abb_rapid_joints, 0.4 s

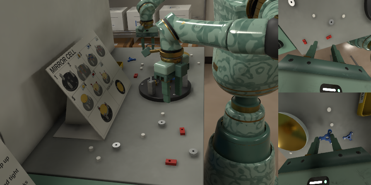R joints 95 65 -104 115 -124 92 -56, 411 -313 84, 0 0 -100, 99 -17 0, 37. L joints 106 72 -103 123 123 -103 36, 382 326 156, 0 0 -100, -73 -68 0, 46. Torso joints 369. Base. Camera 493 1087 587, -1 -88 -48, -100 5 -8
T_ROB_R: MoveAbsJ [94.8,64.9,-103.8,115.4,-124.2,92.0,-56.2], vmax, fine, tool0;
T_ROB_R: g_MoveTo 37.3;
T_ROB_L: MoveAbsJ [106.2,72.1,-103.1,123.1,123.4,-103.4,35.8], vmax, fine, tool0;
T_ROB_L: g_MoveTo 46.3;
Set_torso [368.8];
Set_base [0.0,0.0,0.0];

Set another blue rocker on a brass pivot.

T_ROB_R: MoveAbsJ [95.2,49.4,-99.6,118.6,-124.6,97.7,-38.4], vmax, fine, tool0;
T_ROB_R: g_MoveTo 27.3;
